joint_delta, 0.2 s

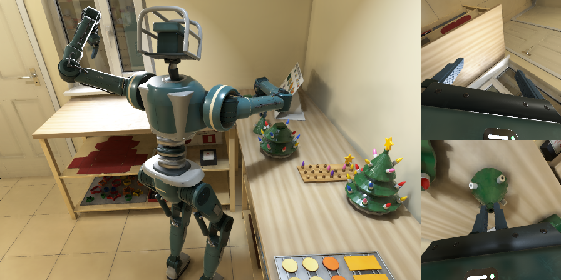R joints 80 27 -85 71 -106 81 -131, 595 -158 111, 17 -1 -98, 7 100 0, 15. L joints 62 141 -24 102 88 -108 -32, 83 632 538, 5 64 -77, -2 77 64, 110. Torso joints 427. Base. Camera -808 -734 835, 71 49 -51, 54 -84 -5

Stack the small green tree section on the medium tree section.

R519502507506511520500486 L501500500500500500500500 B500500500
